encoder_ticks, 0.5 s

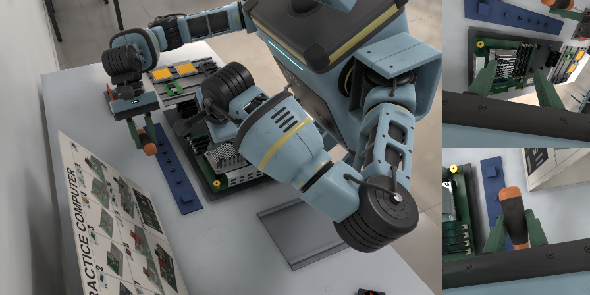R joints 107 23 -69 86 -87 78 -34, 560 -6 114, -3 52 -86, 100 5 0, 29. L joints 112 50 -61 119 107 -83 70, 441 131 208, 1 -52 -85, 1 -85 52, 58. Torso joints 356. Base. Camera 659 735 732, -29 -69 -66, -92 40 -2
3269,2307,1260,3021,1062,2936,1663,29,3322,2620,1354,3397,3263,1108,2844,58,356,0,0,2048

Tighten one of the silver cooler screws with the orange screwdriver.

3221,2365,1308,3137,1087,2871,1703,0,3295,2619,1373,3398,3272,1160,2836,61,356,0,0,2048
